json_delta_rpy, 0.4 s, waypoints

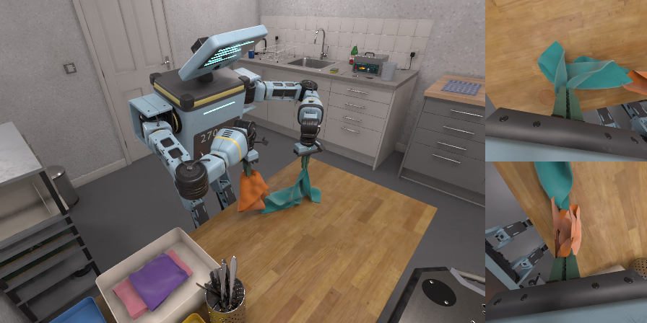R 285 -16 1006, 1 2 -100, 97 -25 1, 3. L 379 282 933, 0 -3 -100, -44 -90 3, 3. Base. Camera 930 -661 1651, -61 58 -54, 71 70 -4

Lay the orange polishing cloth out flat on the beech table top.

{"right": {"position": {"x": -0.8, "y": -11.0, "z": -6.5}, "rotation": {"roll": 1.4, "pitch": 0.1, "yaw": -0.1}, "grip": 0.00}, "left": {"position": {"x": -9.2, "y": 27.7, "z": -41.4}, "rotation": {"roll": -1.3, "pitch": 0.2, "yaw": 2.7}, "grip": 0.05}, "base": {"forward": 0.0, "left": 0.1, "turn_left": 0.0}}
